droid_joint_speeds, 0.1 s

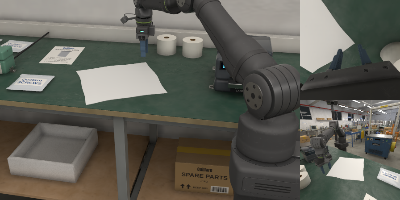R joints 53 73 27 1 82 -56, 489 -616 855, 0 4 -100, 5 -100 -4, 47. Camera 134 921 1468, 19 -86 -47, -98 -21 -1

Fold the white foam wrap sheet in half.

[0.00, 0.02, -0.03, 0.00, 0.01, 0.00, 0.57]
